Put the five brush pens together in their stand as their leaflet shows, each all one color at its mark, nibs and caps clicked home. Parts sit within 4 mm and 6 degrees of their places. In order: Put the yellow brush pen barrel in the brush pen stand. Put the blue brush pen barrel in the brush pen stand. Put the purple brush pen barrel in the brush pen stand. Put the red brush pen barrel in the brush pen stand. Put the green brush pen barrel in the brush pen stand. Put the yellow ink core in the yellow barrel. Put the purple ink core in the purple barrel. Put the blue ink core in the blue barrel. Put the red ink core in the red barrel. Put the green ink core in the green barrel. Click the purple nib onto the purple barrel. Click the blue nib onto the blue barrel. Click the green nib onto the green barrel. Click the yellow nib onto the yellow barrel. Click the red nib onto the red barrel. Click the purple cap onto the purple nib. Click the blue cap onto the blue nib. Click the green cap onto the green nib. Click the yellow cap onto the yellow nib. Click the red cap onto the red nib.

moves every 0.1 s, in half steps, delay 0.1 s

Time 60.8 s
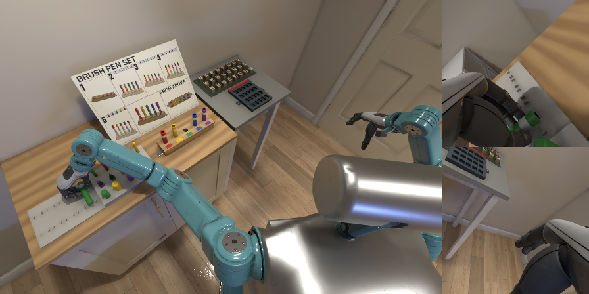C555 R638646377500600500488500599096t515488623i521606624m504606625e689649333 L390670324499600501575500566013t515467624i522440625m504439626e471658323

L533418493522500517500
L549426502529500523500
L564446517529500526500e562508537
L573468534528502525500e580518538
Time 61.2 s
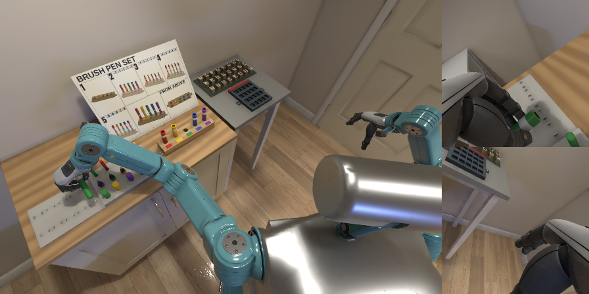C555 R638646377500600500488500599096t515488623i521606624m504606625e689649333 L397654324485597518576499566013t515467624i522440625m504439626e475656328

L580482545529502523500
L584488551529500523500
L587490553529500523500
L585490552528500525500e591546501
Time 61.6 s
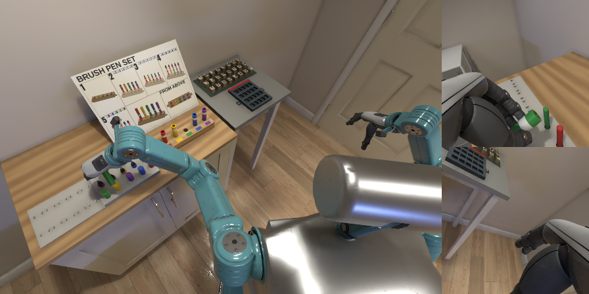C555 R638646377500600500488500599096t515488623i521606624m504606625e689649333 L412649333470588536576499565013t515467624i522440625m504439626e493662334

L585490552529500526500e571562480
L583492553530502524500e545576461
L583494553529502523500e527578448
L583496556529502523500e515574440
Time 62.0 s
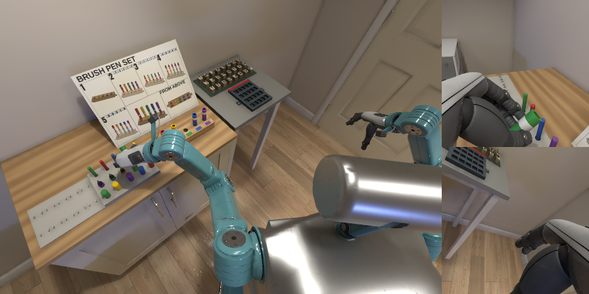C555 R638646377500600500488500599096t515488623i521606624m504606625e689649333 L432646346454569556577500564013t515467624i522440625m504439626e508675331

L584502558530502524500e507570435
L581506559530502524500e493562434
L581510559530502524500e497550439
L580512561530502524500e510540449
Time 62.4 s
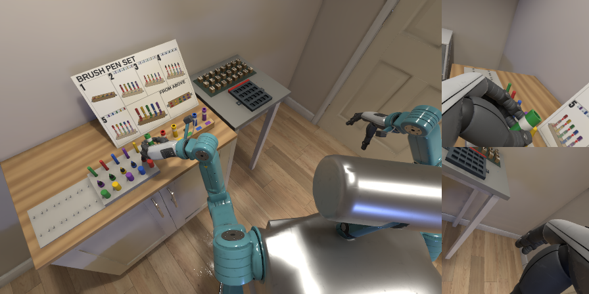C555 R638646377500600500488500599096t515488623i521606624m504606625e689649333 L449645359444546569577500564013t515467624i522440625m504439626e510689317

L580512563529502526500e503530458
L580512563528502525500e484520468
L578514562528502525500e479510479
L565516564527502522500e492504493
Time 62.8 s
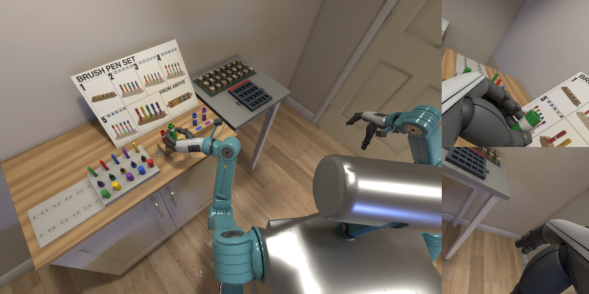C555 R638646377500600500488500599096t515488623i521606624m504606625e689649333 L464647371439522576578500563013t515467624i522440625m504439626e510696308

L546520569522502517500e498496508
L520522571514502512500e479486521
L493524570506502506500e474478527
L481520554e483482522
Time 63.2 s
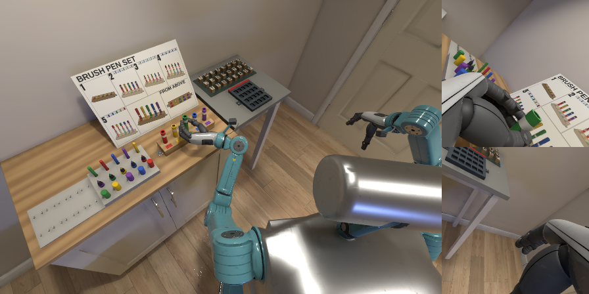C555 R638646377500600500488500599096t515488623i521606624m504606625e689649333 L474650385438502578578501562013t515467624i522440625m504439626e508695310

L488510525
hold
hold
hold
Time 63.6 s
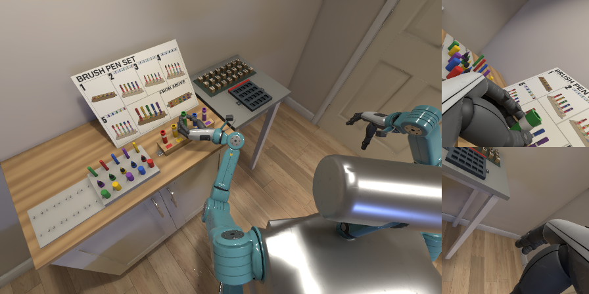C555 R638646377500600500488500599096t515488623i521606624m504606625e689649333 L472652392438501578578501562013t515467624i522440625m504439626e506692313

hold
L500504500
L500508500503500499500
L498510499
L498512499
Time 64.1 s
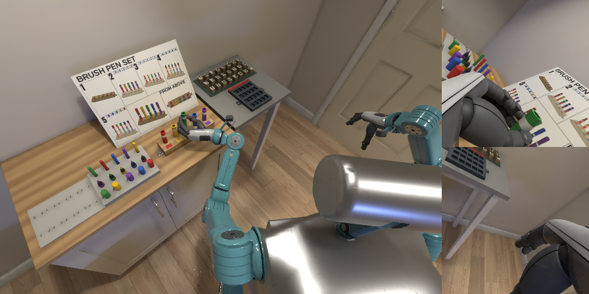C555 R638646377500600500488499599096t515488623i521606624m504606625e689649333 L472653392438500579579500562013t515467624i522440625m504439626e506693312

L500512500
L500512500502500501500
L500512500
L500512500
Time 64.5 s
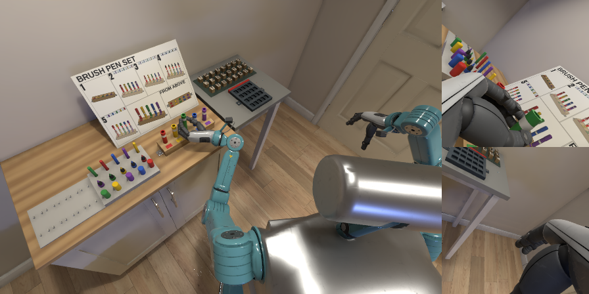C555 R638646377500600500488500599096t515488623i521606624m504606625e689649333 L472656392438500579579500562013t515467624i522440625m504439626e506693311

L500510500
L500512500t502486495m501506497
L500512500
L500512500
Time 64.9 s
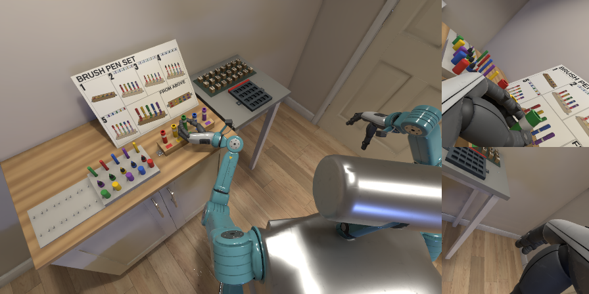C555 R638646377500600500488500599096t515488623i521606624m504606625e689649333 L472658392438499579579500562013t515467624i522440625m504439626e506694310

L500510500
L500512500
L500512500
L500512500
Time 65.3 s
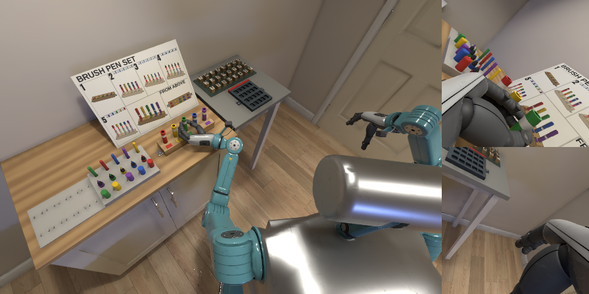C555 R638646377500600500488500599096t515488623i521606624m504606625e689649333 L472660392438499579579500562013t516467624i522440625m505440625e506695309

L500510500
L500506500
hold
hold
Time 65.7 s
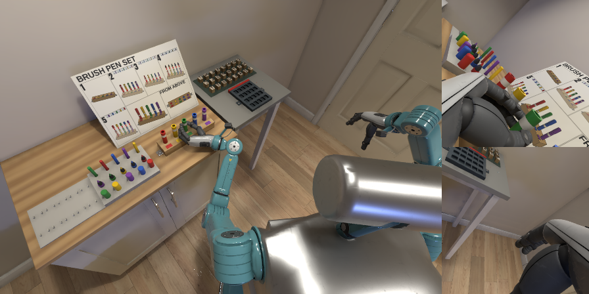C555 R638646377500600500488499599096t515488623i521606624m504606625e689649333 L472662392438499579579500562013t516467624i522440625m505440625e506695308

Lt501493498i499505498m500503499
L499502502t499500500i500501500m500501500
Lt500501500i500499500m500499500
L500502500t500501500i500498500m500498500
Lt500501500i500498500m500497500
Lt500502500i500497500m500497500
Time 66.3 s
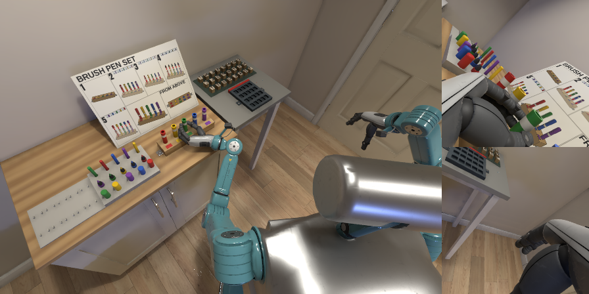C555 R638646377500600500488500599096t515488623i521606624m504606625e689649333 L472663392438499579579500562016t516470624i522438626m505438625e506695308

hold
Li500498500
Lt500501500m500499500
hold
Lt499500500
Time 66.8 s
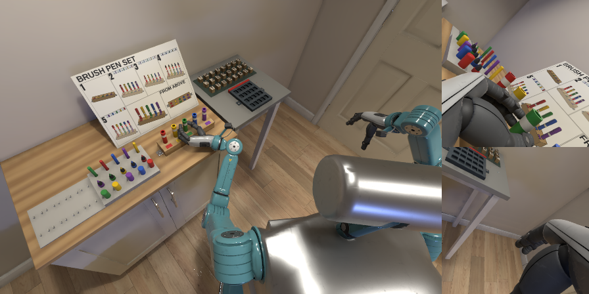C555 R638646377500600500488500599096t515488623i521606624m504606625e689649333 L472663392438499579579500562022t516472624i522435626m505435626e506695308

hold
L500498500
hold
L506496494
L516494479
L524494470
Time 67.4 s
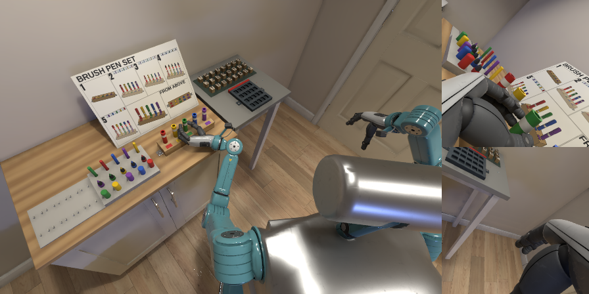C555 R638646377500600500488500599096t515488623i521606624m504606625e689649333 L472662391438499579579499562022t515472624i522435626m505435626e506695308

L526494466
L519496474
L509496489
hold
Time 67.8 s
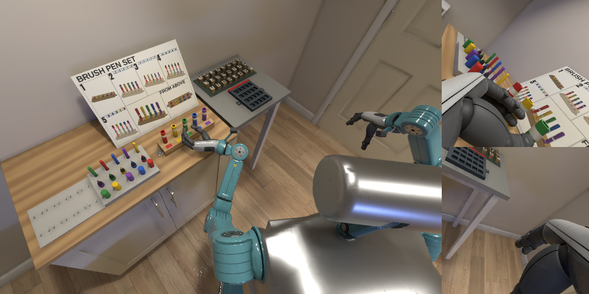C555 R638646377500600500488500599096t515488623i521606624m504606625e689649333 L477661385438499579579499562022t515472624i522435626m505435626e508698304

L500500500
hold
R501496498 L500496500
R501486498e500484496 L500486500e515488497
R499472497e500470491 L501472498e527474492
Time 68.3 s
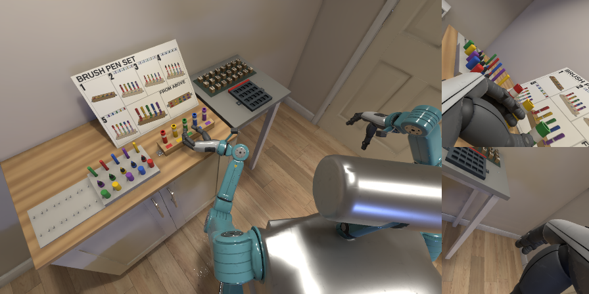C555 R638646377500600500488500599096t515488623i521606624m504606625e689649333 L477661385438499579579500562022t515472624i522435626m505435626e508698304

R499460497e500458488 L502460497e531460490
R499452497e499452490 L501452498e529454493
R500448500e495450493 L500448500e527450497
R500450500e495452493 L500450500e521450496
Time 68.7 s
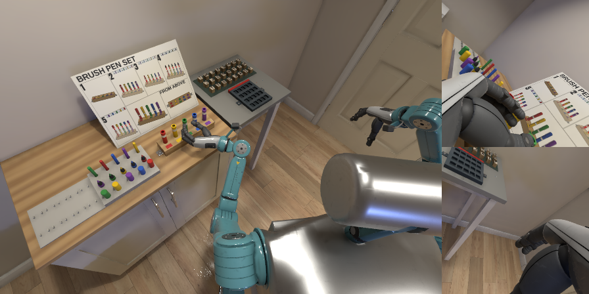C555 R638637376500600501488499599096t515488623i521606624m504606625e688640331 L477652384438499579579499562022t515472624i522435626m505435626e514690303

R500454500e497456489 L500454500503500499500e515450494
R500458500e498456487 L498458499e513452493
R500460500e497458489 L500460500500500500500e513452493
R500458500e497458489 L500460500e510452494
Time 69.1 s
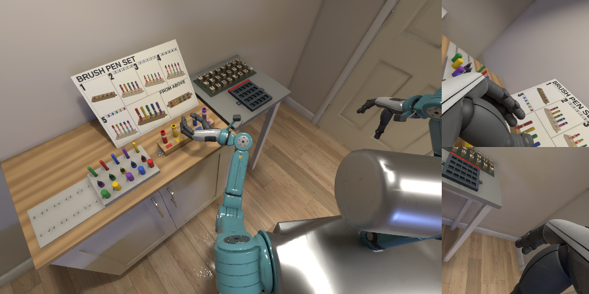C555 R638628376500600500488500599096t515488623i521606624m504606625e687630329 L477643384438499578578499562022t515472624i522435626m505435626e518680302

R500458500e497458489 L500458500e510452494
R500460500e499458490 L500458500e509452496
R500462500e498460492 L502462501e507452495
R499460502e496460491 L500462500e507452495
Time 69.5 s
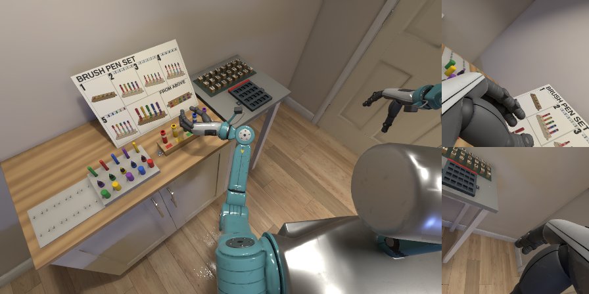C555 R638619376500600500488500599096t515488623i521606624m504606625e687621327 L477634384438499578578499562022t515472624i522435626m505435626e520669301

R499458502e495458493 L500460500e509450496
R499458502e496458491 L500458500e509450496
R499464502e498460492 L499462502e507450495
R501472503e500464488 L499472502498500499500e507454492
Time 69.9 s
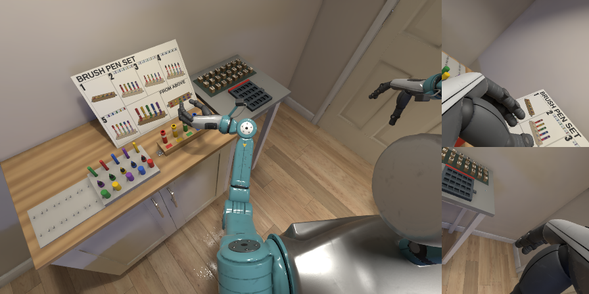C555 R638609376500600500488500599096t515488623i521606624m504606625e686612326 L477624385438499578578499562022t515472624i522435626m505435626e522659300

R502482501e500478491 L502484501e508468493
R502494501 L502494501e506486497
hold
hold
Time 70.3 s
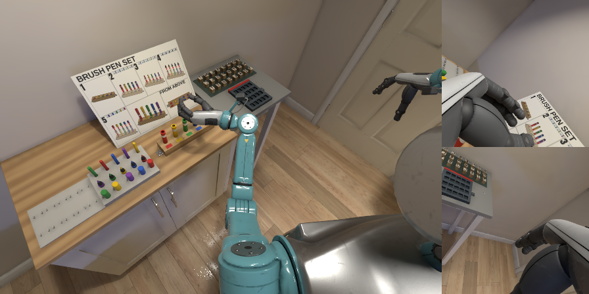C555 R638606376500600500488500599096t515488623i521606624m504606625e686607324 L477621385438500578578499562022t515472624i522435626m505435626e523652299

hold
hold
Lt500501500i500499500
Lt500506502i500492502m500496501
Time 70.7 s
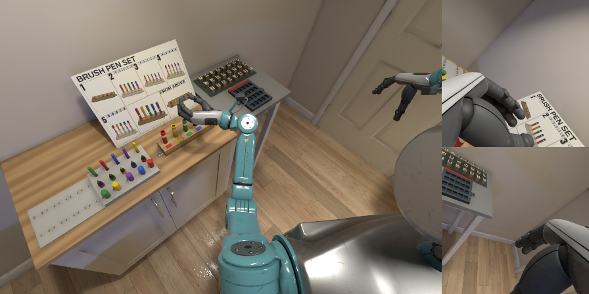C555 R638606377500600500488500599096t515488623i521606624m504606625e686607324 L477621385438500578578499562022t515472624i522435626m505435626e523652299

Lt500520502i501481502m500484502
Lt500530500i502468500m501475502
Lt501531498i502469497m502466499
Lt500523497m502475498
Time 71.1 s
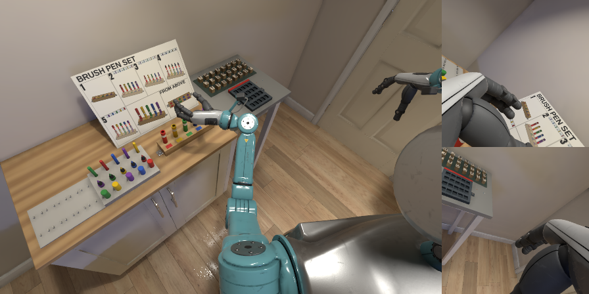C555 R638605377500600500488499599096t515488623i521606624m504606625e686607324 L477620385438500578578499562069t515495626i523408628m505414628e523652299

Lm501485497
Li500497499
hold
L497502498497502501500t500492501i500503501m500504500
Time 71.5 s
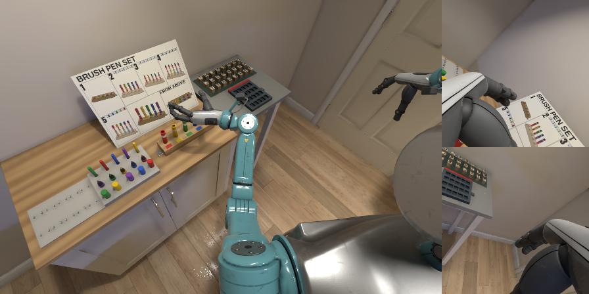C555 R638605377500600500488499599096t515488623i521606624m504606625e686607324 L477620385438500578578499562096t515512623i524395624m506394625e523652299

L483506493488512505500t500486501i500510501m500510500e463516480
L470508488477520508500t500484501i500512501m500513500e426526464
L467510486472524509500t500486500i500511499m500513500e409524458
L467510489471526511500t500486500i500510499m500512500e418518454
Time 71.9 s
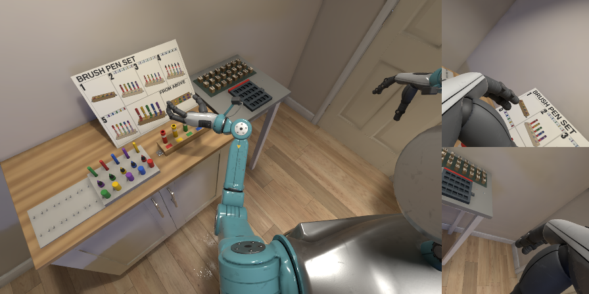C555 R638606377500600500488499599096t515488623i521606624m504606625e686607324 L474622384444505583583507556080t515499624i524404626m506403625e516655295

L467510489471526511500t500486500i500512500m500512500e432514453
L467510486474526510500t500486500i500513500m500512500
L467510486474526510500t500489500i500513500m500512500
L466508488471526511500t500491500i500512500m500512500
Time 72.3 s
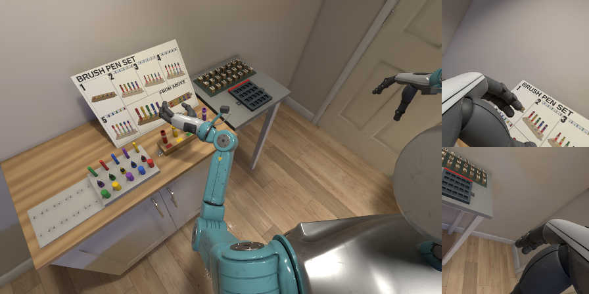C555 R638605377500600500488499599096t515488623i521606624m504606625e686607324 L467625381462521590591525533044t515480624i524421625m506421625e500658285

L466508488471526511500t500492500i500512500m500512500
L466508488474526510500t500502500i500500501m500501500
L467510489474524510500t501492498i500504499m500504499
L467510489472524509500t500499500i500503500m500503500e426470461
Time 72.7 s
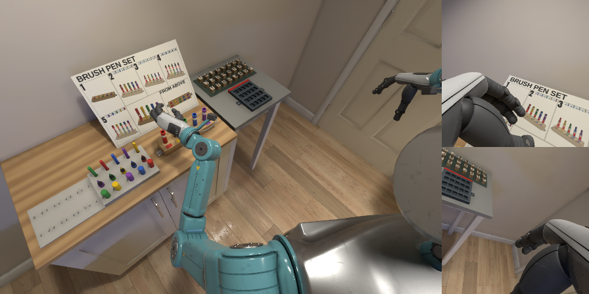C555 R638605377500600500488499599096t515488623i521606624m504606625e686607324 L461627379475535590593536512027t515473624i524432626m506432625e487657276

L467508489472526509500t500497501i500506500e421462461
L467508489472526509500t500501500i500501500m500501500e425458463
L469510490472526509500t501489497i499506498m500505498e428452464
L466510490472526509500t500499500i500501500m500502500e430444465
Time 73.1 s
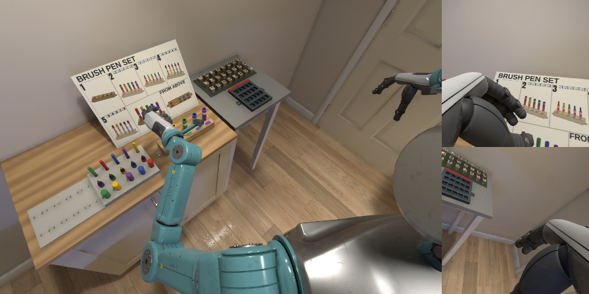C555 R638605377500600500488499599096t515488623i521606624m504606625e686607324 L454630376489554583589543483021t515471624i524435625m506434625e472650268

L466510490472526509500t500495499i500503500m500502500e433438467
L466510490474524510500t501490497i499506499m500504499e439432470
L468510491474524510500t499503501i500499500m500500501e442428472
L468510491471526511500e448424478
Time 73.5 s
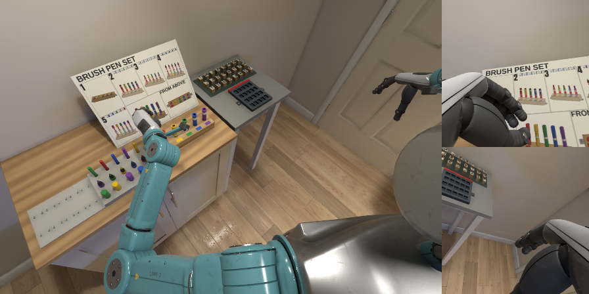C555 R638605377500600500488499599096t515488623i521606624m504606625e686607324 L448633374498568573581544462010t516463622i523440625m506438624e457637261

L470510492471526511500e452420483
L470510492472526509500m500499500e458418488
L470512492472526509500
L470512492472526509500
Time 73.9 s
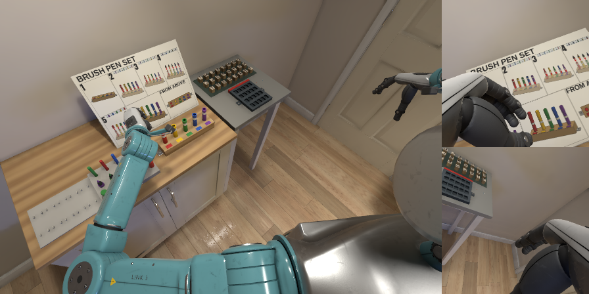C555 R638605377500600501488499599096t515488623i521606624m504606625e686607324 L441636371505583555566538436018t515469624i524437625m506437625e447620257

L472514493472524509500
L472514493472524509500
L472516493472524509500
L473520494472526509500
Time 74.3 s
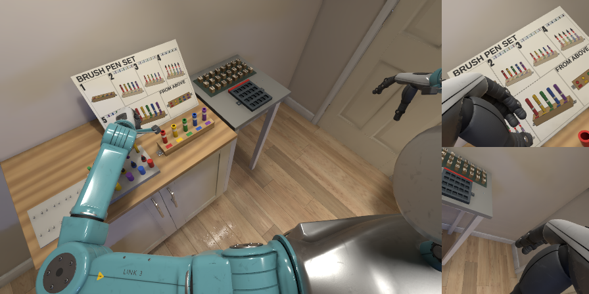C555 R638605377500600501488499599096t515488623i521606624m504606625e686607324 L435639369507593535550527418018t515470624i524437625m506437625e443608258

L478522495472526509500
L480522495473526512500
L481522496473526512500
L483528497474524510500
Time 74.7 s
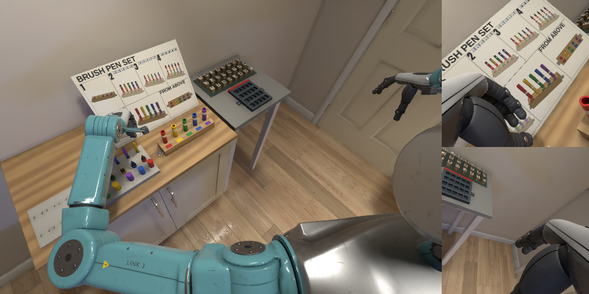C555 R638605377500600501488499599096t515488623i521606624m504606625e686607324 L430644367505598517534514407018t515470624i524437625m506437625e444609265

L483546497479520509500
L484556496485514506500
L490538497491506504500
L497512498
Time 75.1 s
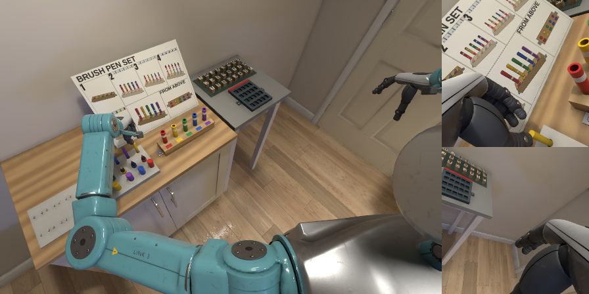C555 R638605377500600501488499599096t515488623i521606624m504606625e686607324 L426654366501600500519500402018t515470624i524437625m506437625e446613272

hold
hold
L500510500
L500522500503500499500
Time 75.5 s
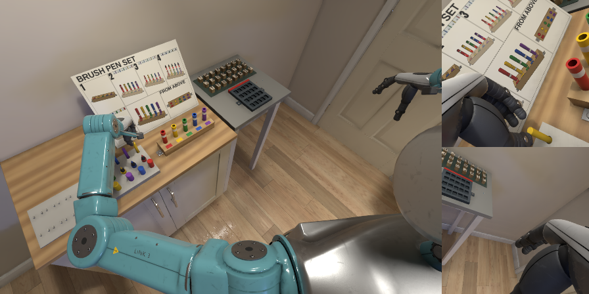C555 R638605377500600501488499599096t515488623i521606624m504606625e686607324 L426654366500600500519500402018t515470624i524437625m506437625e447613273

L500530500
L500530500t500497500i500502500m500503500
L499522502t500495500i500504500m500505500
L500512500t500495500
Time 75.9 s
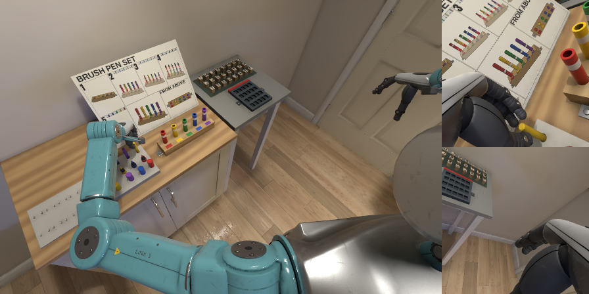C555 R638605377500600500488499599096t515488623i521606624m504606625e686607324 L426660366500600501519501402015t515468624i524438625m506438625e447615272

L500504500t500495500i500504500m500505500
Lt500495500i500504500m500505500
Lt500495500i500504500m500505500
Lt500499500i500505500m500505500
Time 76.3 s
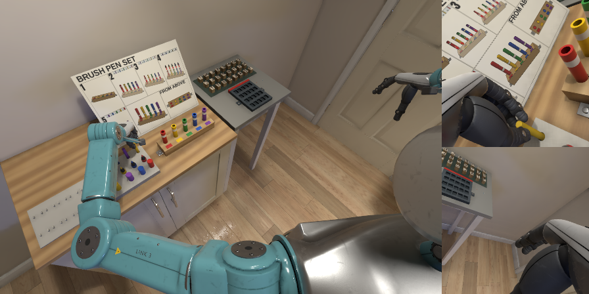C555 R638605377500600500488499599096t515488623i521606624m504606625e686607324 L426661366500600501519501402005t515463625i524442625m506444625e447616272

Lt501497499i500501500m500501499
Lt501492497i499502499m500502498
L500498500t501490496
L500486500t501491497i499504498m500503498
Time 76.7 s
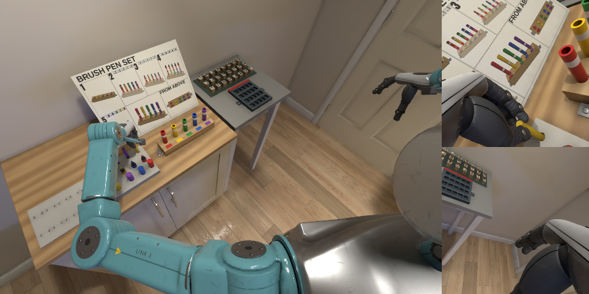C555 R638605377500600500488499599096t515488623i521606624m504606625e686607324 L426661366500600501519501402002t515461624i524443626m507446625e447616272

L502470501t500493498i499505498
L507448504
L514432508m499503499
L536426518
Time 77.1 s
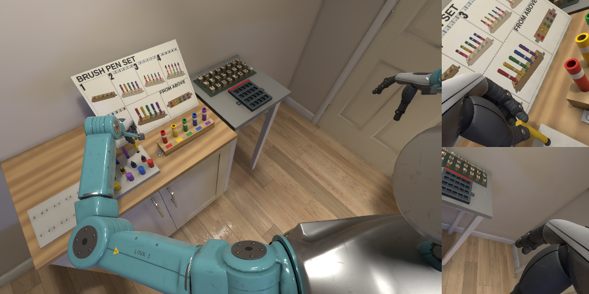C555 R638605377500600500488499599096t515488623i521606624m504606625e686607324 L427653366500600501519501402002t515461624i524443625m507446624e447614272

L557430529502500501500
L569432536
L573436538503500499500
L578450541503500499500
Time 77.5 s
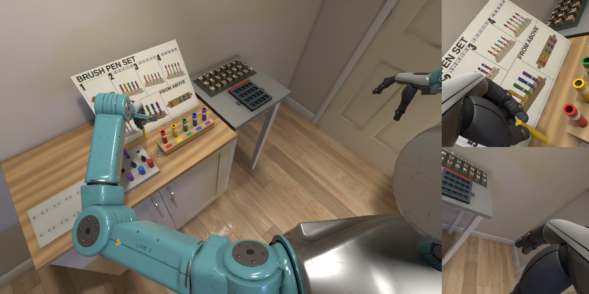C555 R638605377500600500488499599096t515488623i521606624m504606625e686607324 L437640372499600502519502402001t515461624i524443625m506446625e448611278

L583464544503500499500
L588476547504500500500
L583486544
L553494528
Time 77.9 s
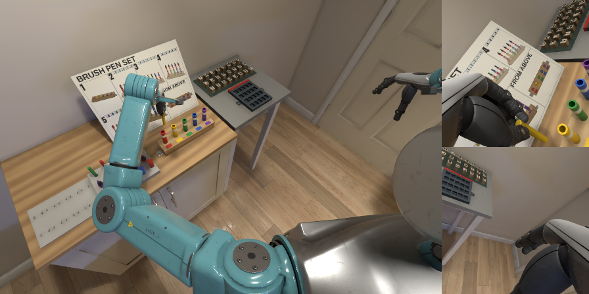C555 R638605377500600500488499599096t515488623i521606624m504606625e686607324 L455631381500600504520504402001t515461624i524443625m506446625e453612289

hold
L502500501
hold
hold
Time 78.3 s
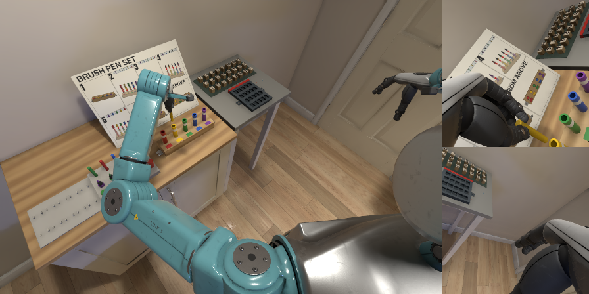C555 R638605376500600501488499599096t515488623i521606624m504606625e686607324 L461630385499600505519505402001t515461624i524443625m506446625e455613293

L500506500
L499510497
L499512497
L498512499501500498500
